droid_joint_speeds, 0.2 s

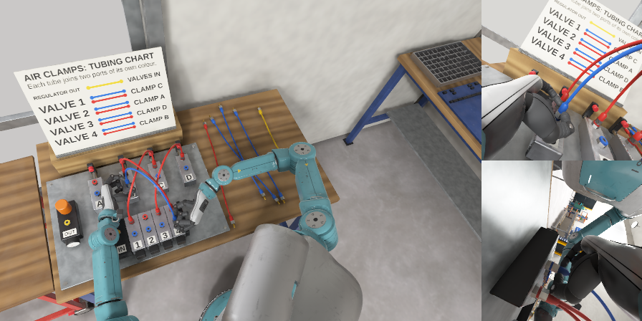R joints 69 55 -76 113 -47 30 37, 475 -52 78, 63 67 -39, -71 70 5, 8, tips 17 30 107, 18 61 107, 7 45 63. L joints 64 12 -55 60 91 -20 30, 684 -57 73, 2 -95 -31, -100 -1 -5, 8, tips 18 -30 107, 18 -62 108, 7 -45 63. Torso joints 235. Base. Camera 170 172 1125, 22 -46 -86, -78 -61 12

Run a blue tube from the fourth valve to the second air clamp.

[0.22, 0.27, 0.04, 0.31, 0.03, 0.04, 0.28, 0.92, 0.000, 0.000, 0.000, 0.004, 0.007, 0.000, 0.000, -0.001, 0.019, 0.20, 0.30, -0.17, 0.37, -0.27, -0.05, 0.67, 0.92, -0.003, -0.005, -0.003, 0.000, 0.000, 0.000, 0.000, 0.001, 0.019, 0.002, 0.000, 0.000, 0.00]
